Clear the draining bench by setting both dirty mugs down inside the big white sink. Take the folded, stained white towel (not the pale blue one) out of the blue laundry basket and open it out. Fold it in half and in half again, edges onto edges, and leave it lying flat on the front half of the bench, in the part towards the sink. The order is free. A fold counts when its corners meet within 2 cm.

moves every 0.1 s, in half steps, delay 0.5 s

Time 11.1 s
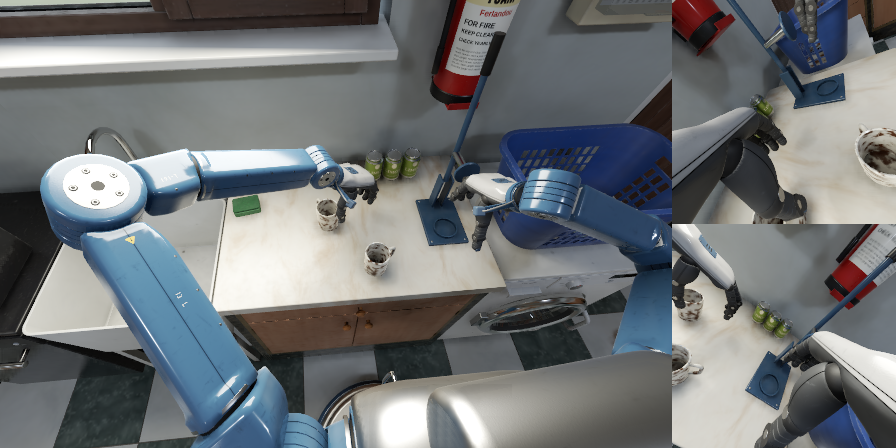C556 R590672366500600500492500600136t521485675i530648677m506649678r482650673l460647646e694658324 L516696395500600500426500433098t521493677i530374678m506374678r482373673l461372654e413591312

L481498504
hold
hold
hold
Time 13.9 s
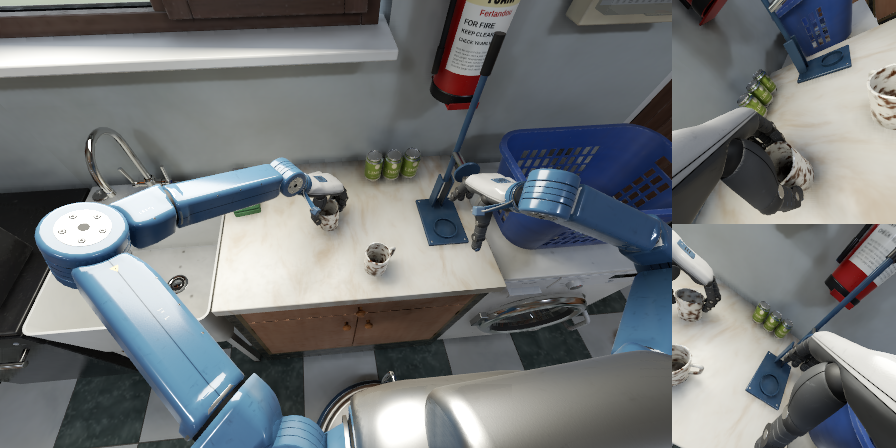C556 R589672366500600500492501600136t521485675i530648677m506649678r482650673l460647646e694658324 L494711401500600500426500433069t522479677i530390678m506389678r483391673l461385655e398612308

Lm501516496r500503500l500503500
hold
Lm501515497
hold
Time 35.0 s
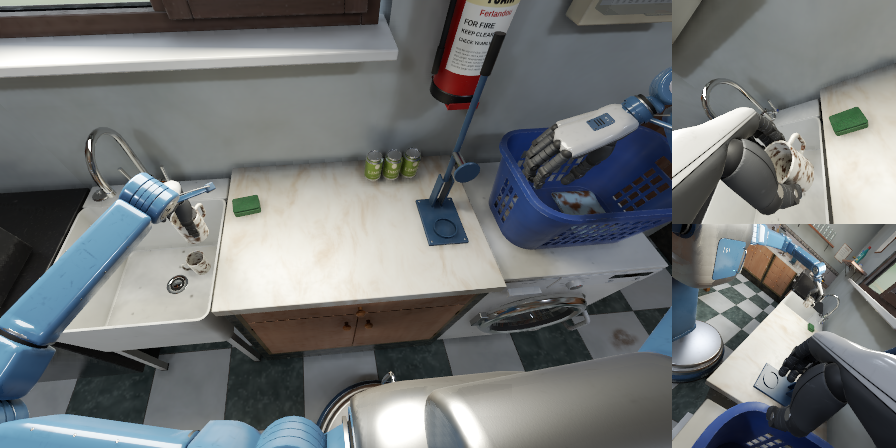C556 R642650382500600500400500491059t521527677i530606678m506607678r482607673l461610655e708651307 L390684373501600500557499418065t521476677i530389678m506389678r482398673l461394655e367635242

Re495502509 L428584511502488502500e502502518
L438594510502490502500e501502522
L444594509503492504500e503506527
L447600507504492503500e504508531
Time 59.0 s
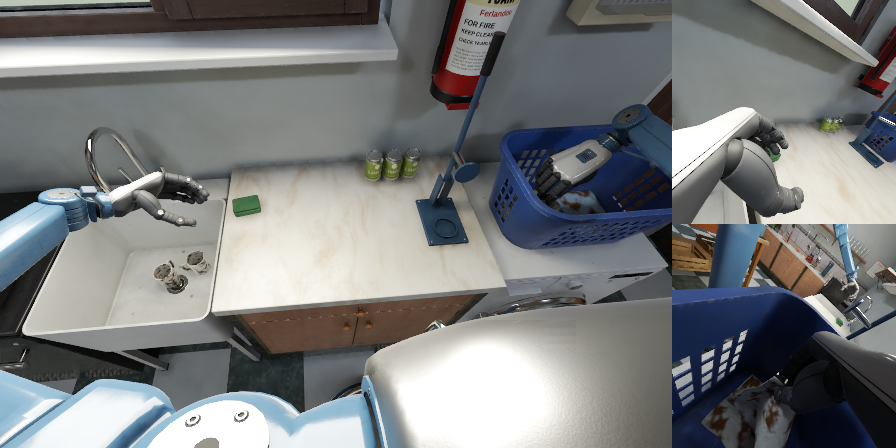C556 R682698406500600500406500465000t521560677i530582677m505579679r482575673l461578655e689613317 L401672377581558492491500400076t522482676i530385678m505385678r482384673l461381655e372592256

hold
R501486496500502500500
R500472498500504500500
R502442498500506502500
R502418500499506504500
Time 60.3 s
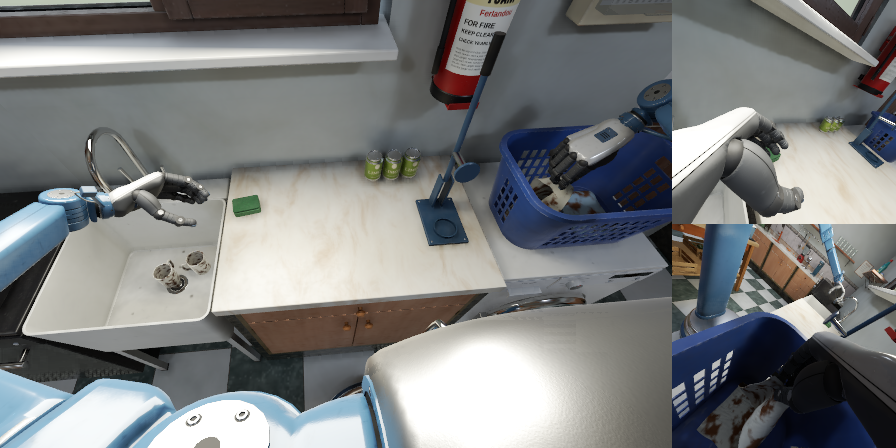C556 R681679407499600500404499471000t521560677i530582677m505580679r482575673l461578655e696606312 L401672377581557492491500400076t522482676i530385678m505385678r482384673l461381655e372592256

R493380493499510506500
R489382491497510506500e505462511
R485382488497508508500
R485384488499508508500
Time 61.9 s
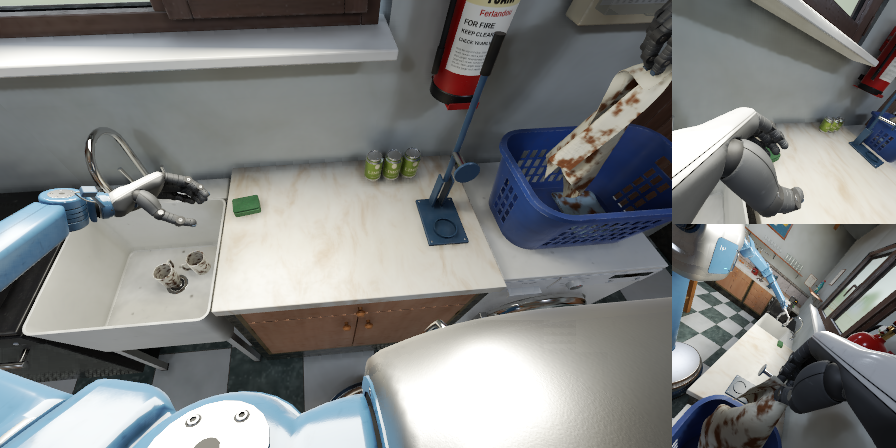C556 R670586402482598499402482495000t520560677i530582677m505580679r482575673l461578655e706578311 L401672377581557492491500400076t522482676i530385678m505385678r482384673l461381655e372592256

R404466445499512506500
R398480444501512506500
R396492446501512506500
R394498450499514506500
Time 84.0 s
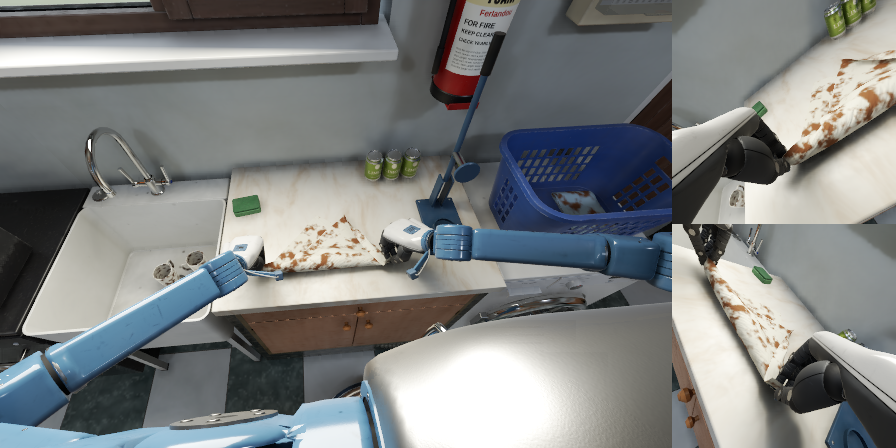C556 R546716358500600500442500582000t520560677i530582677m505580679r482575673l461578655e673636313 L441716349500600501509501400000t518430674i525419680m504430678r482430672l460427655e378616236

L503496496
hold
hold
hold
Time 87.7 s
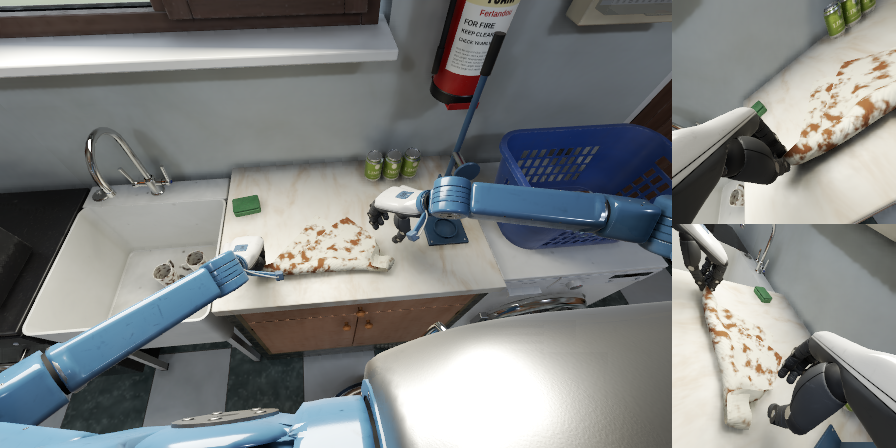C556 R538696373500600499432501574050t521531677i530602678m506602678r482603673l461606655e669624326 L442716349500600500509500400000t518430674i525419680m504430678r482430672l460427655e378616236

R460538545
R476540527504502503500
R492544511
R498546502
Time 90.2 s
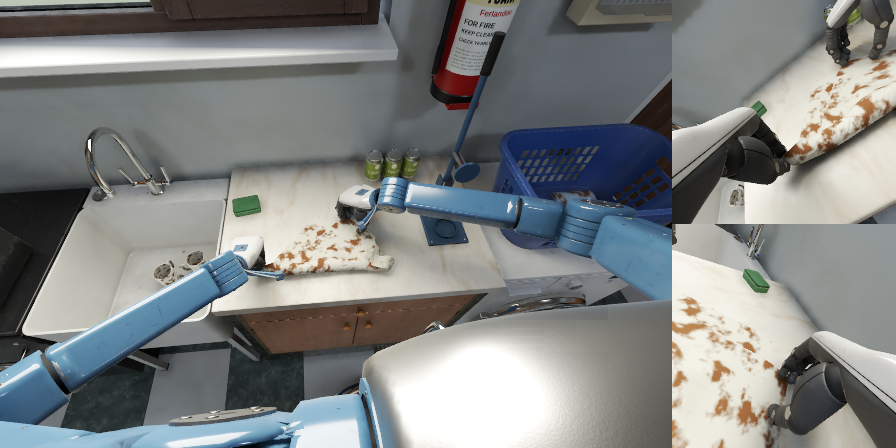C556 R515723397500600499434500575050t521530677i530602678m506602678r482603673l461606655e636636334 L442715349500600500509500400000t518430674i525419680m504430678r482430672l460427655e378616236

Rt500505500i500495500m500495500r500494500l500495500
Rt500505500i500495500m500495500r500494500l500495500
Rt500505500i500495500m500495500r500494500l500495500
Rt500505500i500495500m500495500r500494500l500495500
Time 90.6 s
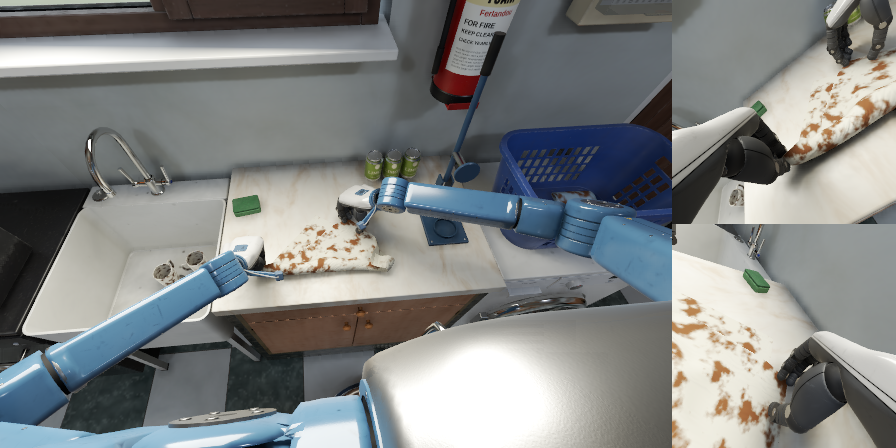C556 R515723397500600499434501575041t521534677i530596678m506596678r482596673l461600655e636636334 L442716349500600500509500400000t518430674i525419680m504430678r482430672l460427655e378616236

Rt500506500i500495500m500495500r500494500l500495500
R504508497t500505500i500495500m500495500r500494500l500495500
Rt500505500i500495500m500495500r500494499l500495500
Rt500505500i500495500m500495500r500494499l500495500
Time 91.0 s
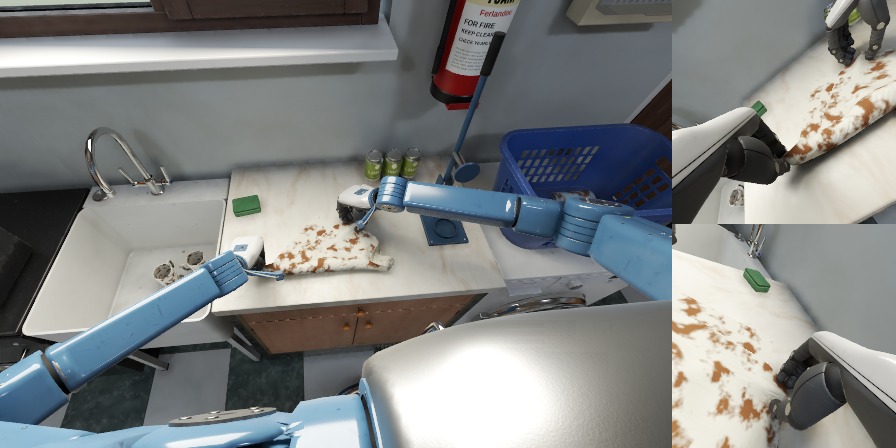C556 R515723397501600499434502575029t521539677i530589678m506589678r482588673l461593655e636635334 L441716349500600500509500400000t518430674i525419680m504430678r482430672l460427655e378616236

Rt500505500i500495500m500495500r500495500l500494500
Rt500505500i500495500m500495500r500496500l500494500
R506506497t500505500i500495500m500495500r500496500l501494500
Rt501505500i500494500m500495500l501494500
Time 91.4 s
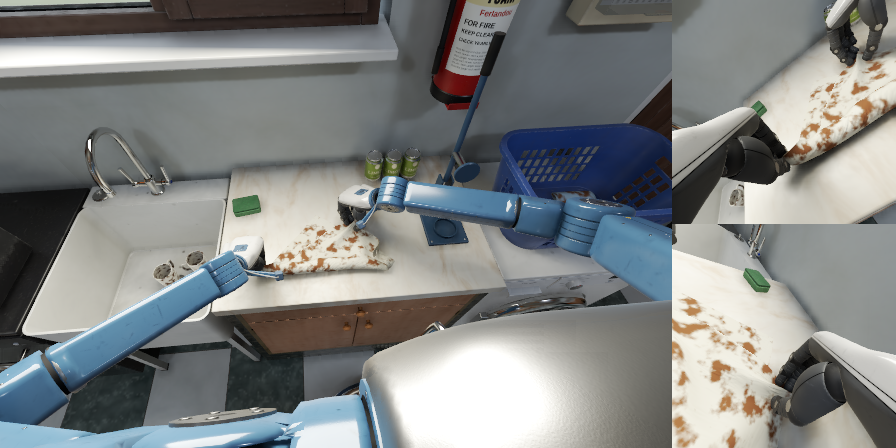C556 R515723397501600499434501575016t521546677i530583678m506583678r482580673l461586655e636635334 L442715349500600500509500400000t518430674i525419680m504430678r482430672l460427655e378616236

Rt501506500i500494500m500494500
R504508497t501508498i500495498m500497499
Rt503524491i499486494m500493496
Rt504539484i498479491m501489494
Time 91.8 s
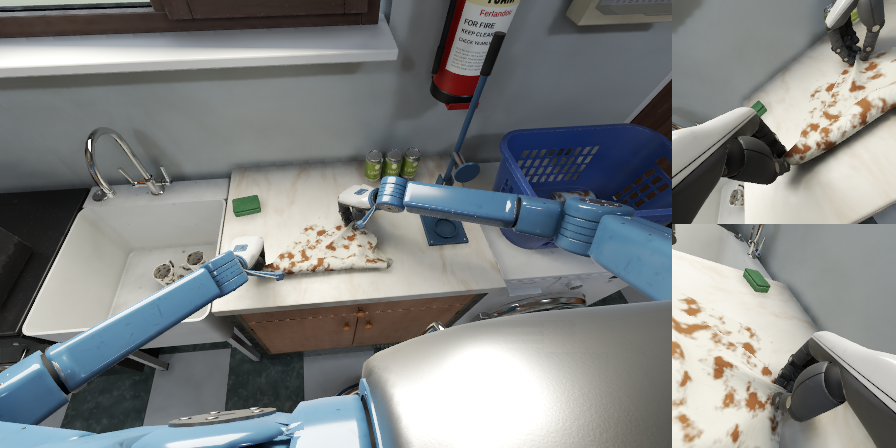C556 R515723397501600499434501575005t521551677i530578678m506578678r482574673l460580655e636635334 L442716349500600500509500400000t518430674i525419680m504430678r482430672l460427655e378616236

Rt505544481i497478490m501487494
hold
R506508497
Ri491486494
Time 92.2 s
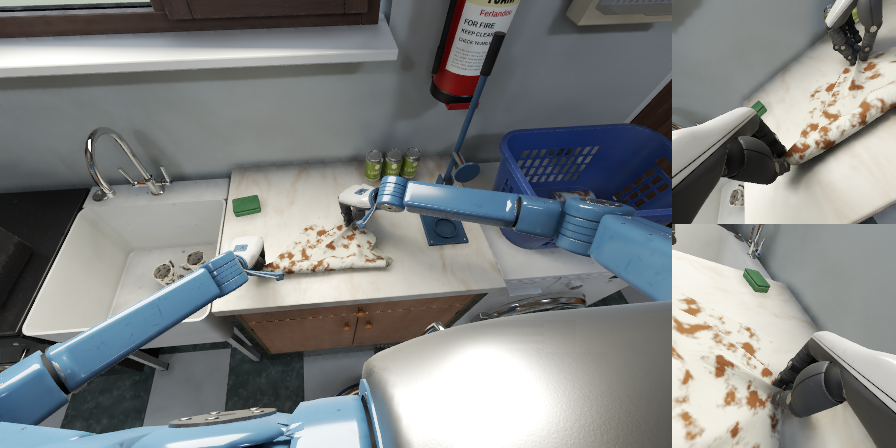C556 R515723397501600499434501575000t521553678i530574679m506573679r482570673l461573655e636635334 L442716349500600500509500400000t518430674i525419680m504430678r482430672l460427655e378616236

hold
Ri493484493
Ri498480491
hold
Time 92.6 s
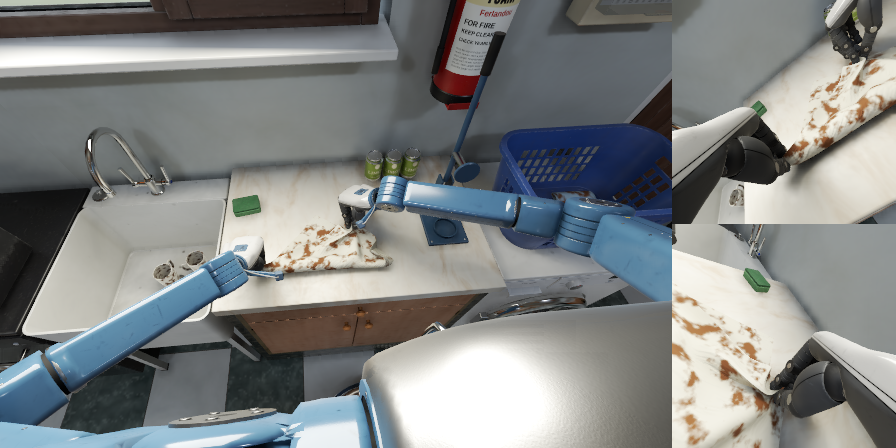C556 R515723397501600499434502575000t519555677i537566676m506573679r482570673l461573655e635635334 L442716349500600500509500400000t518430674i525419680m504430678r482430672l460427655e378616236

R504508497
R504508497
hold
hold
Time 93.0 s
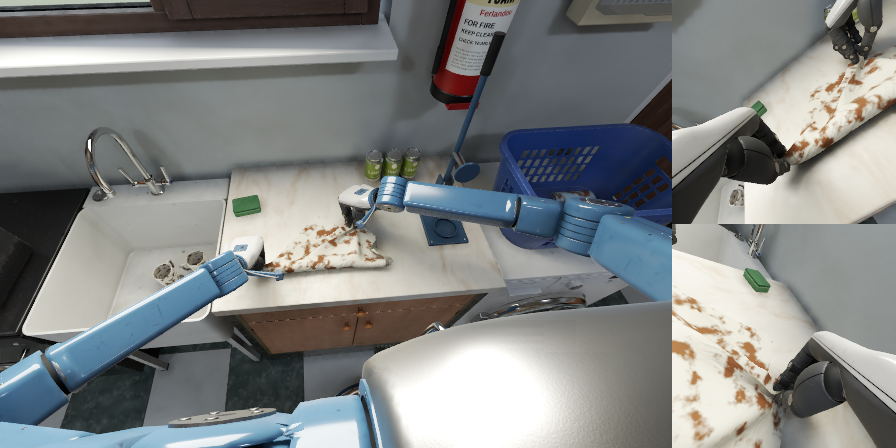C556 R515723397501600499434502575000t514556676i529570678m505574679r482570673l461573655e636635334 L442716349500600500509500400000t518430674i525419680m504430678r482430672l460427655e378616236

R511496493500502502500 L502486498
R516480486500506502500 L504472499
R527454477500512500500 L508448501e488474513
R532428470498516500500 L510430501
R539408465500518500500 L510414503
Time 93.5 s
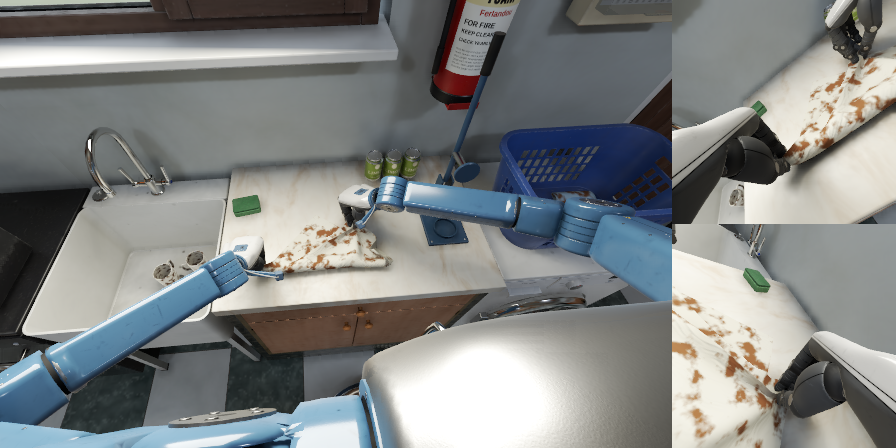C556 R515723397501600499434502575000t513556676i525571678m504575679r482570673l461573655e636635334 L442716349500600500509500400000t518430674i525419680m504430678r482430672l460427655e378616236

R539402461500520500500e540478501 L514410502
R540398459500520498500e536474505 L513408506
R539398461498520498500e531474506 L516410504
R540400457496520497500e526476505 L515410506
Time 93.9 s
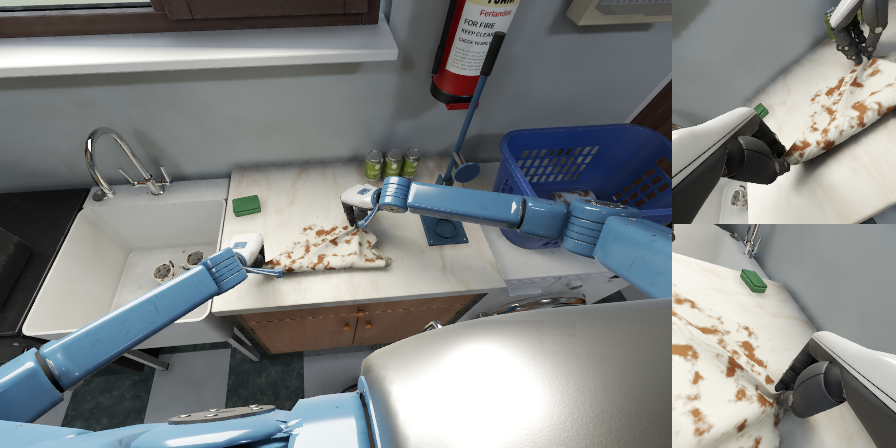C556 R517719395500600499437501578000t512556676i525571678m505576680r482570673l461573655e639636333 L442711349500600500509500400000t518430674i525419680m504430678r482430672l460427655e376613236

R542402457496522497500e524476505 L520410505
R542400455498522498500e521476507 L522410505
R545402451498522498500e519474509 L526410501
R547402450498520498500e517474510 L528410502
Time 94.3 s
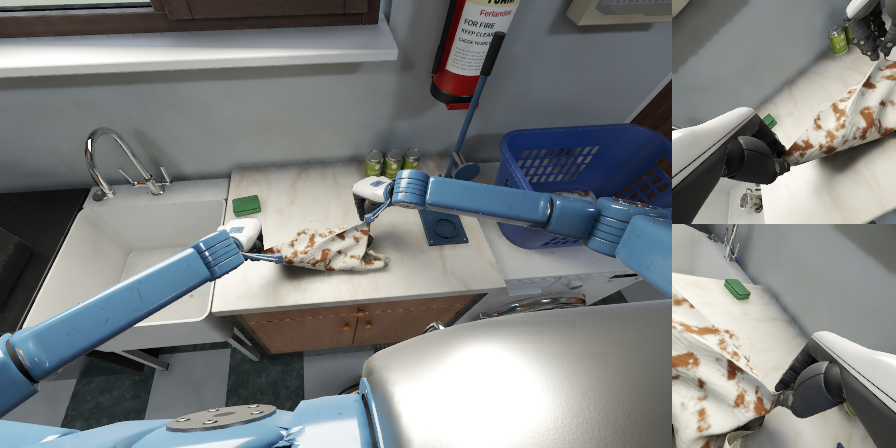C556 R525700388499600500449499586000t512556676i525571678m505576680r482570673l461573655e649632332 L444693350500600501509501400000t518430674i525419680m504430678r482430672l460427655e373605238

R547402448498520498500e513474512 L530412500
R547402448498522498500e506474515 L534412500
R545404447496522497500e502474516 L534414500
R543408451496520497500e495472520 L532418500
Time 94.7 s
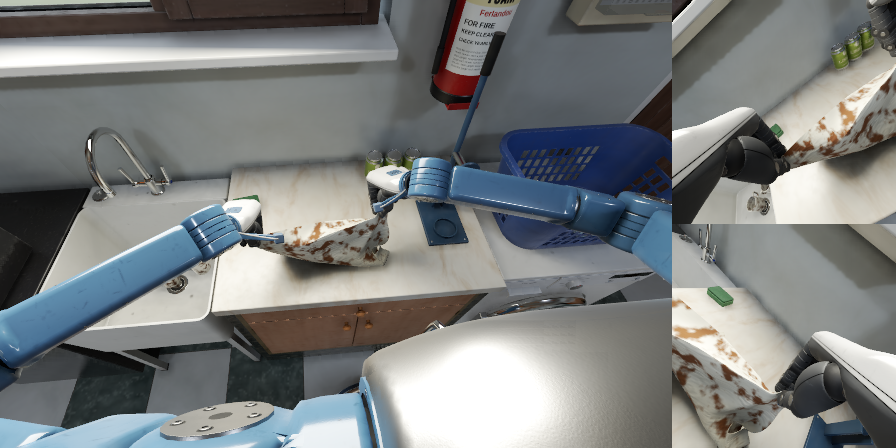C556 R532680380499600500463500593000t512556676i525571678m505576680r482570673l461573655e656628331 L448676352500600501509501400000t518430674i525419680m504430678r482430672l460427655e372599240

R538418455499518496500 L530426502
R529438465499512496500 L524444501
R519458476499508496500e493468521 L516464500
R510480487e498470518 L508482497
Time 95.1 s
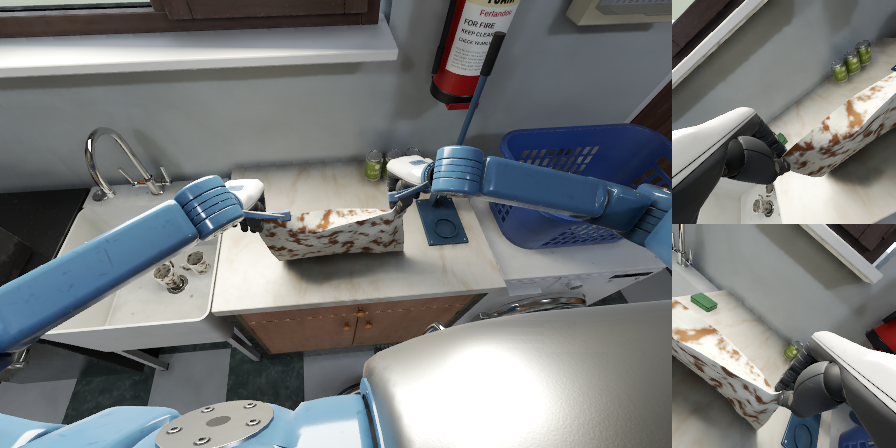C556 R541661370498600501477499597000t512556676i525571678m505576680r482570673l461573655e660624332 L453658352500600501509501400000t518430674i525419680m504430678r482430672l460427655e372598245

hold
R503498496 L502498498
R504496499498500500500
hold
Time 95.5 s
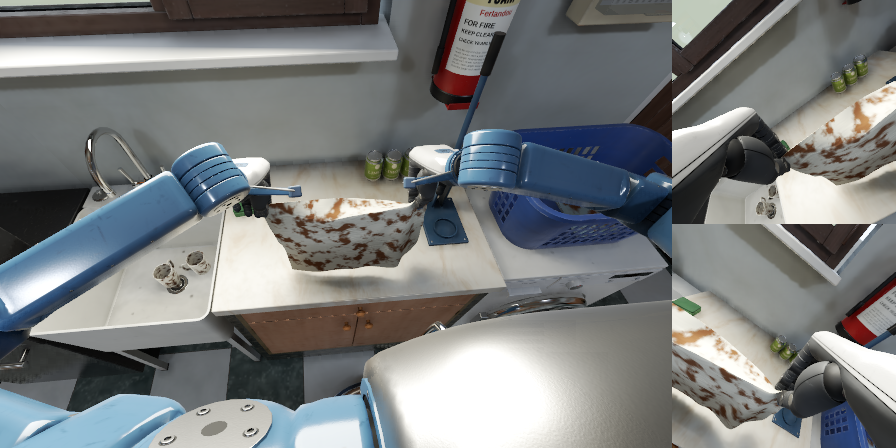C556 R548645361498600501490499599000t512556676i525571678m505576680r482570673l461573655e660620335 L459643352500600501509501400000t518430674i525419680m504430678r482430672l460427655e373600252

hold
hold
hold
hold
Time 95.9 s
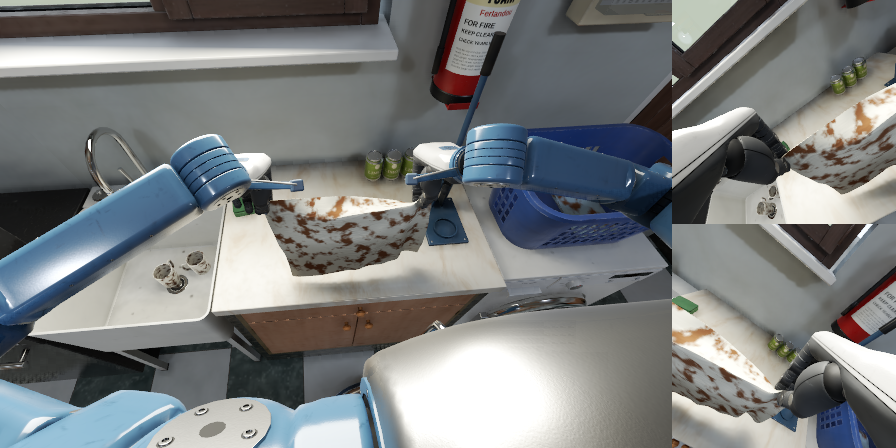C556 R549643360500600500491499600000t512556676i525571678m505576680r482570673l461573655e660616337 L459641352500600500509500400000t518430674i525419680m504430678r482430672l460427655e374600254

hold
hold
R504498488496500499500e501494504 L504498488494500499500
R505498476490500499500e503482508 L505498476490500501500
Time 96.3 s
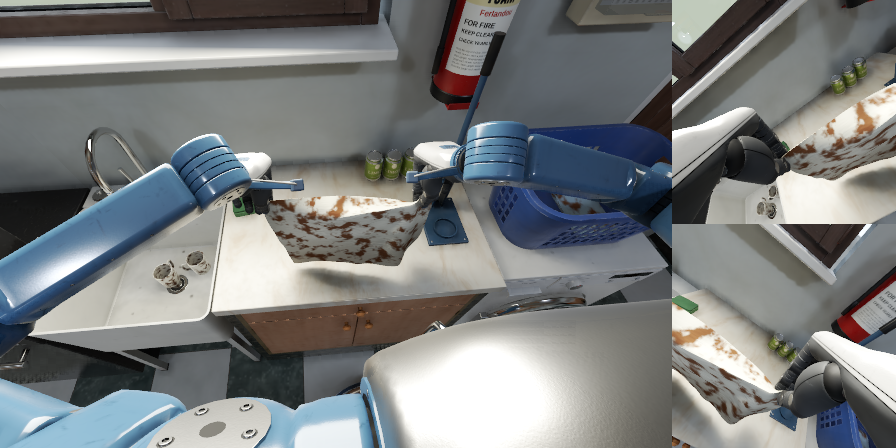C556 R550642360500600500491500600000t512556676i525571678m505576680r482570673l461573655e660616337 L460641352500600500509500400000t518430674i525419680m504430678r482430672l460427655e374600254

R505498458482500500500e506462515 L505498458482500500500
R508498441474500499500e509444521 L508500441474502499500
R510500427466500498500e511436524 L508500426466500498500
R511500419462498497500e510438519 L509502418462500497500
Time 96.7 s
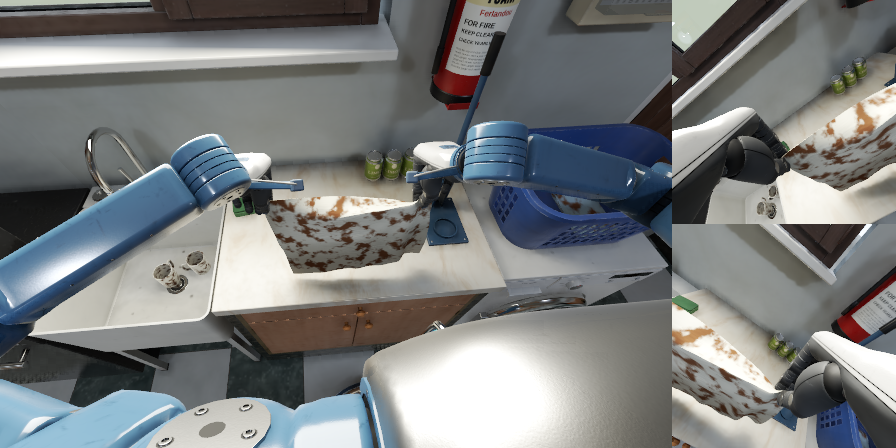C556 R550642360500600500491500600000t512556676i525571678m505576680r482570673l461573655e660616337 L459641352500600500509500400000t518430674i525419680m504430678r482430672l460427655e374600254

R511504417460498497500e512440516 L509508414458500497500
R511514417460498495500e512440516 L509518414460502499500
R509542429466500496500e515450510 L507544428466502500500
R507570446474500497500e514488498 L507572444474500499500
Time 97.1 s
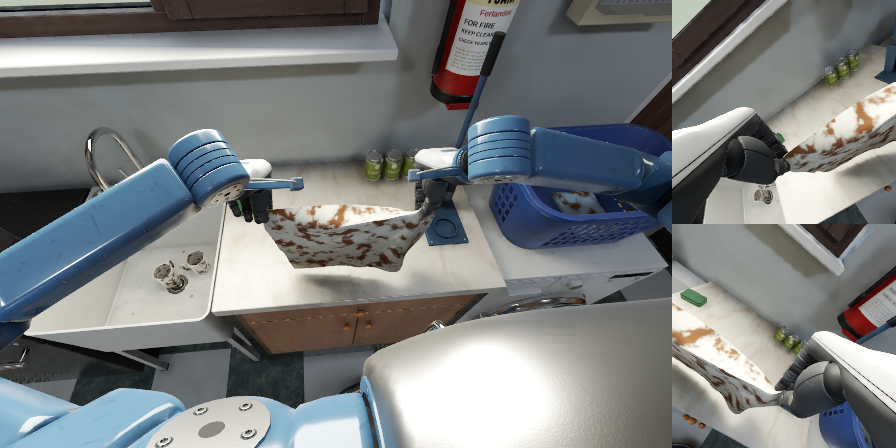C556 R550643352500599489492511599000t512556676i525571678m505576680r482570673l461573655e661609340 L460642344501599489509489401000t518430674i525419680m504430679r482430672l460427655e373599254

R506590467 L505592462
R505600480494500501500 L505598478494500499500
R504602488 L504600488
R503602496 L503600496
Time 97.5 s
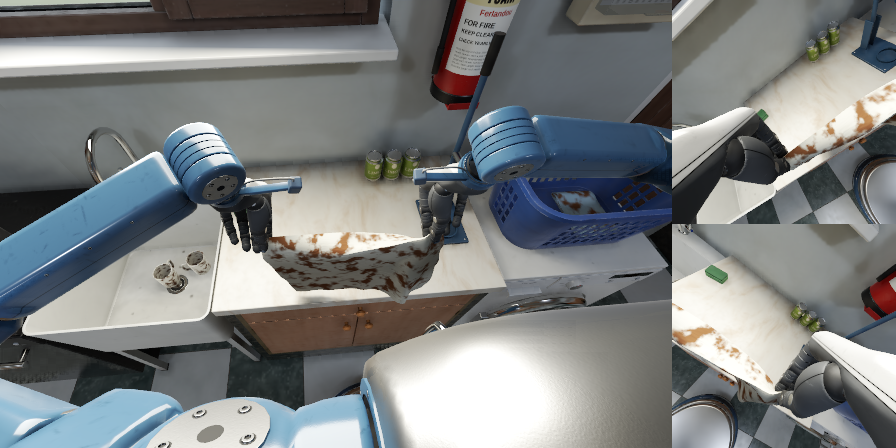C556 R552644337502594467492533594000t512556676i525571678m505576680r482570673l461573655e663597343 L461643329503594467508466406000t518430674i525419680m504430679r482430672l460427655e373597254

R500596518506500501500e505542480 L500596516506500501500
R499588542510500501500e502534484 L499586540510500501500
R495572570514502502500e498532486 L495570568514500502500
R495558588516502502500 L495556586516500502500
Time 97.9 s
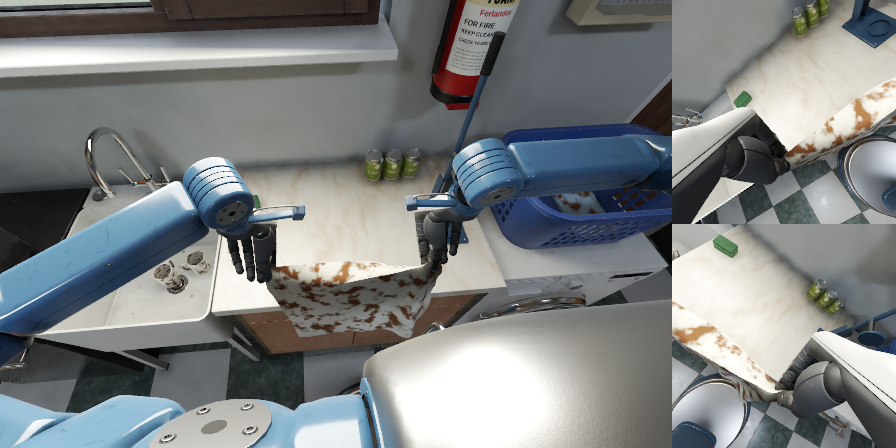C556 R553660326504588453492547588000t512556676i525571678m505576680r482570673l461573655e665600341 L462661318504588453508453412000t518430674i525418680m504430679r482430672l460427655e373601250

R495548598518502502500 L495544598520500503500
R495544598518500502500 L495542600520500503500
R493542598518500504500 L493542598520500503500
R493542598518502504500e485506506 L493542598518498502500
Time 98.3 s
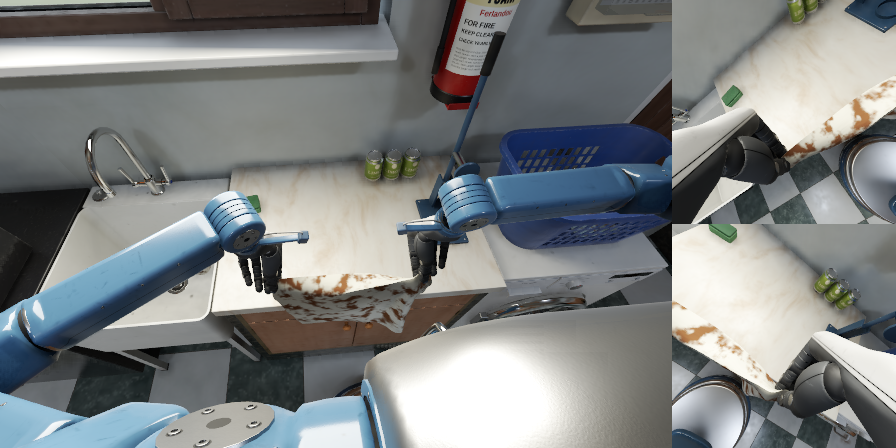C556 R553680330504589455492546589000t512556676i525571678m505576680r482570673l461573655e666609337 L462680321504589454507454412000t518430674i525418680m504430679r482430672l460427655e376609249

R493542600518502502500e481506508 L493540600518498502500e533538541
R493540602518502502500e477506509 L493538602518500502500
R492538604516500502500e475510509 L492536604518500500500
R493538602516500502500e470510510 L494536604516500500500
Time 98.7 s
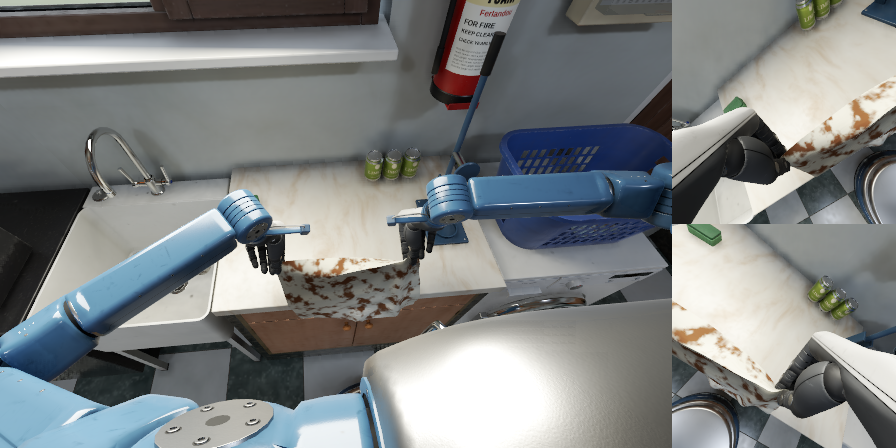C556 R551692349504593463492537592000t512556676i525571678m505576680r482570673l461573655e664613336 L460692341503593463507463408000t518430674i525419680m504430679r482430672l460427655e381619254

R493536602516500504500e466512510 L493536602516498502500
R493536602516502504500e464512509 L492534604516498502500
R493536602514502502500e458516511 L493536602516498502500
R493538600514502502500e454516512 L493532602516500502500
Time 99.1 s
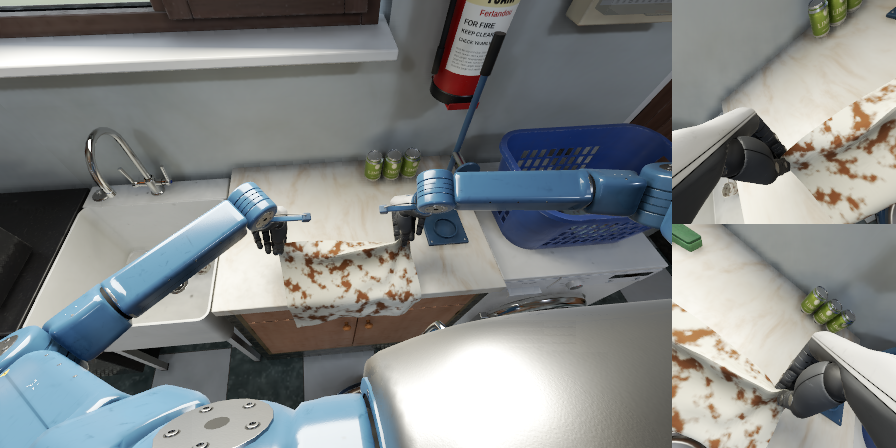C556 R549701369503596472492528596000t512556676i525571678m505576680r482570673l461573655e660614338 L458701361502596471508471405000t518430674i525419680m504430679r482430672l460427655e388626262

R493534596514502502500e454514510 L493532596514500502500
R495530586514500502500e457514508 L495526586514500502500
R496520562512500502500e465512506 L496518562512498502500
R499512538e475510503 L499508540510498501500
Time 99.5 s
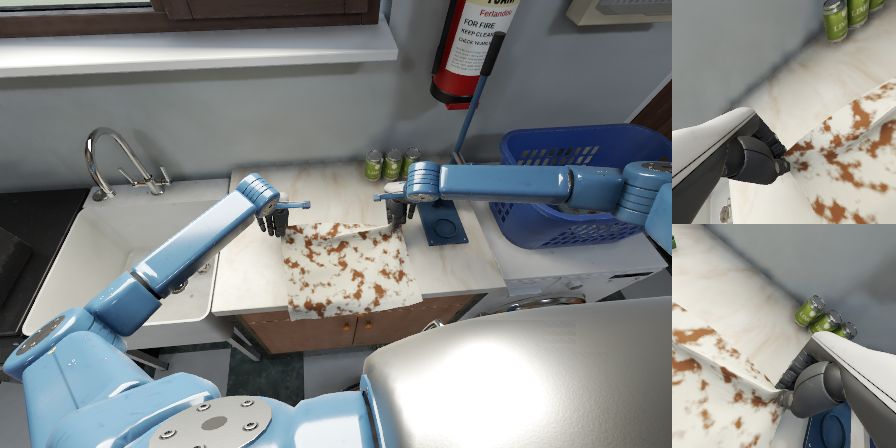C556 R548708388502598478491522597000t512556676i525571678m505576680r482570673l461573655e654616340 L457709380501597478508478403000t518430674i525419680m504430679r482430672l460427655e396633271

R502502516e486506502 L500500518
R501496504506500503500
L500494500504500501500
hold
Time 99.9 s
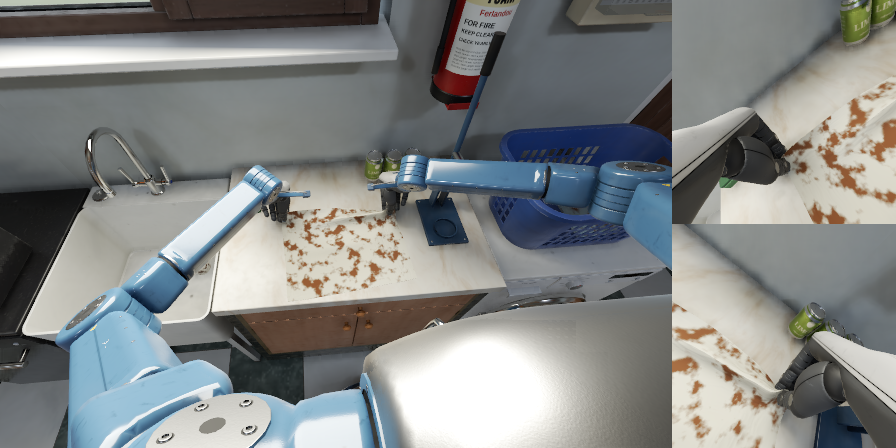C556 R546717411502599485491515599000t512556676i525571678m505576680r482570673l461573655e646618342 L455718402501599485508485401000t518430674i525419680m504430679r482430672l460427655e405637282

hold
L502498498
hold
L502498498
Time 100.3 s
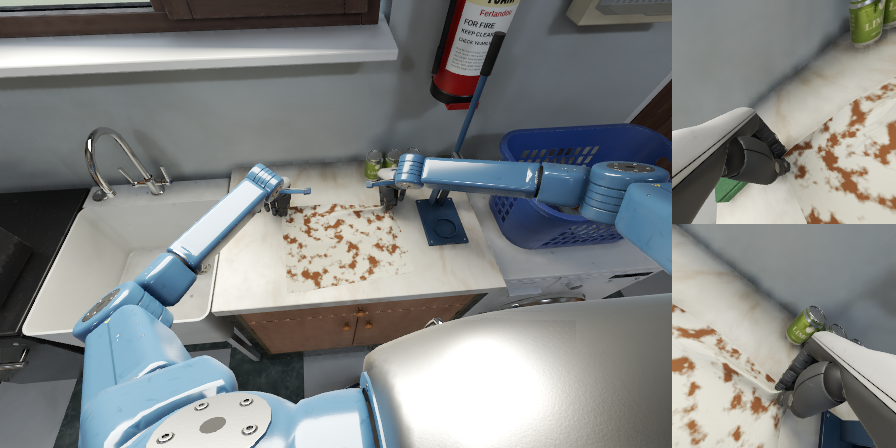C556 R545719416501599488491512599000t512556676i525571678m505576680r482570673l461573655e643619343 L455719408501599488508488401000t518430674i525419680m504430679r482430672l460427655e408639284

hold
hold
hold
Lt508469485i503528490
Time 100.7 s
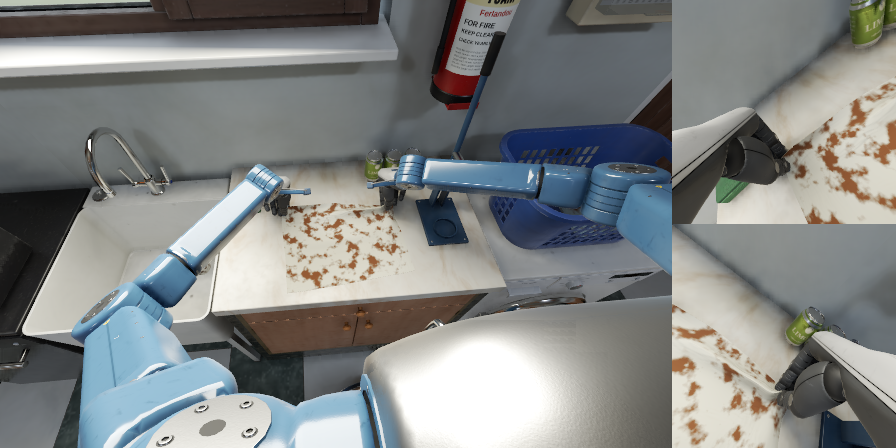C556 R545719416500599489491511599000t512556676i525571678m505576680r482570673l461573655e644619342 L455719408501599489508489401000t518430674i525419680m504430679r482430672l460427655e408639284

Rt512531488i503484493m501490493r500503500l499503500 Lt507480490i503524491m502505496r500497501l500497500
Rt511510496i504499498m501501496r500510500l498510500 Lt503502498i501505497m501494498r499489501l499493500
Rt509494500i503514501m501509498r500510499l500511500 Lt501517502i499494499m500488501r500490499l502491500
Rt508489501i502513500m501509499r500511500l500509500 Lt501523503i500489500m500489501r500490499l500488500
Rt506487502i502513500m500508500r500508501l501508500 Lt501525504i500496498m500489501r500492500l500491500
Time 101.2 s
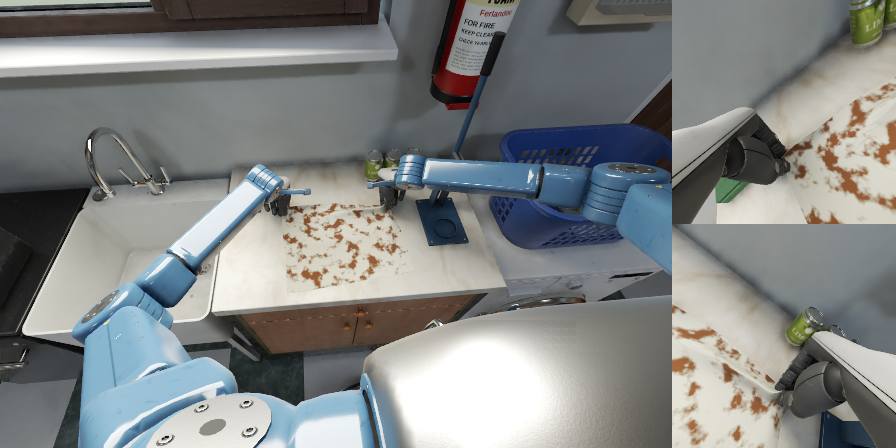C556 R545719416500599489491511599000t512556676i525571678m505576680r482570673l461573655e644619342 L455719408501599489508489401000t518430674i525419680m504430679r482430672l460427655e408639284

Rt501494501i501505500m500503500 Lt500510501i500500498m501493500l499494500
Rt500499500i500501500r500502500 Lt500501500
R502498498t499500500i500501500m500501500r500503500l500503500 L502496498
R501496506t499496500i500504500m500504500r500506500l500506500 L501494506t500502500i500497501m500496500r500496500l500496500
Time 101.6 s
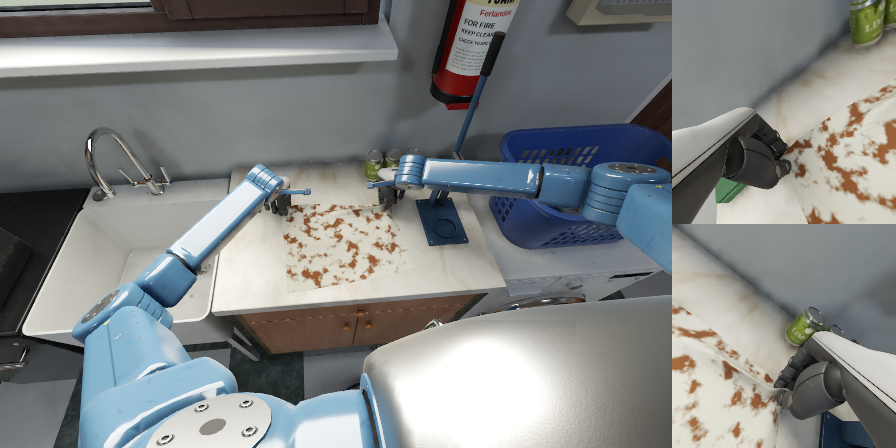C556 R545719416500599489491511599000t517557675i529576678m506580678r482579672l460582655e644619342 L455719408501599489508489401000t521434673i530417680m505426677r482421672l461420655e408639284

R500490512t499492500i500508500m500508500r500508500l500508500 L500488514t500506500i500493501m500493500r500493500l500492500
R500480514t500490500i500509500m500510500r500510500l500510500 L502480516502500500500t500509500i500490500m500490500r500490500l500490500
R501470510502502500500t500490500i500510500m500510500r500510500l500510500 L503468510t500510500i500490500m500489500r500490500l500490500
R503452490506500501500t500491500i500509500m500509500r500509500l500509500 L504450488506500501500t500511500i500490500m500489500r500489500l500490500
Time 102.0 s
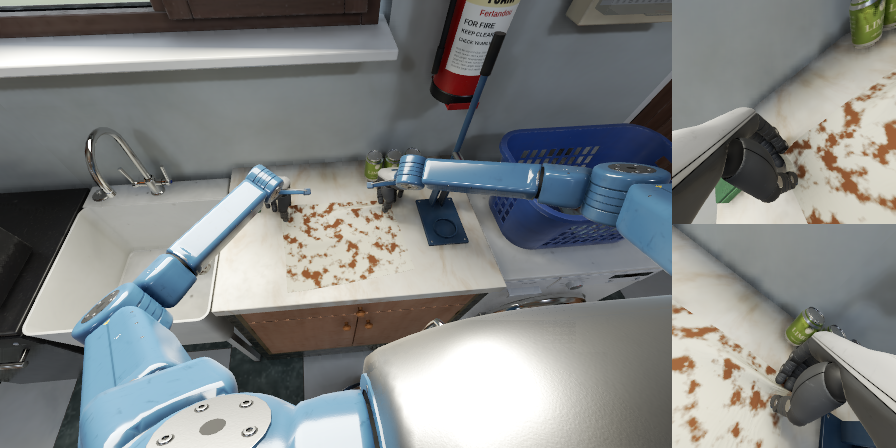C556 R545719416500599489491510599020t522545677i530587678m506587678r482586673l461589655e644619342 L455719408501599489508489401021t522455677i530413678m505414678r482413672l461411655e408639284

R506432467510500501500t500494500e530478500 L504430468510500501500i500493500
R506420452510500499500e538472499 L504420452510500501500
R506420450510500499500e532474500 L506418452510500501500
R505440462506500501500 L505440460506500501500
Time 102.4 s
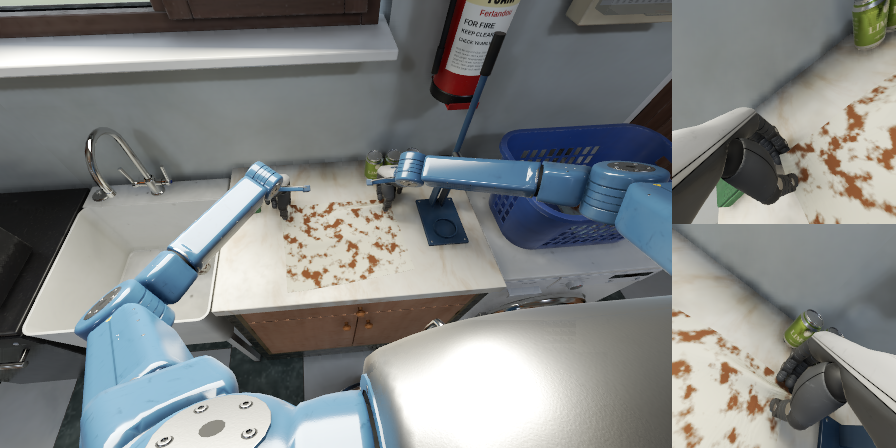C556 R545718418500599490491510599032t521540677i530593678m506593678r482594673l461597655e643618343 L454718410501599489508489401029t522459677i530408679m506408678r482408672l461404655e408638285

R505462476502500500500 L505462476504500501500
R503484490500500500500 L503482490
hold
hold
